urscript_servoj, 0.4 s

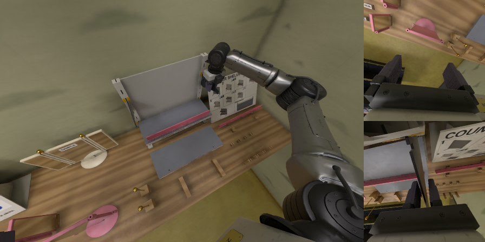R joints 74 63 -68 90 83 -98 33, 535 -449 316, 0 0 -100, -14 -99 0, 20. L joints -12 120 21 131 117 -76 46, 351 341 439, 0 0 -100, 0 -100 0, 94. Torso joints 412. Head -35 58. Camera 216 -39 767, 43 -30 -85, -57 -82 0
servoj([1.2959, 1.1072, -1.1889, 1.5692, 1.4532, -1.7056, 0.5688]) # right
rq_move(199) # right
servoj([-0.2089, 2.1023, 0.3581, 2.2858, 2.0436, -1.3194, 0.8060]) # left
rq_move(0) # left
set_torso([0.412])
set_head([-0.6097, 1.0118])

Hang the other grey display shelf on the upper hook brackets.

servoj([1.3076, 1.1082, -1.2019, 1.5670, 1.4597, -1.7049, 0.5672]) # right
rq_move(180) # right
servoj([-0.2078, 2.1026, 0.3590, 2.2850, 2.0454, -1.3208, 0.8054]) # left
set_head([-0.6073, 1.0120])
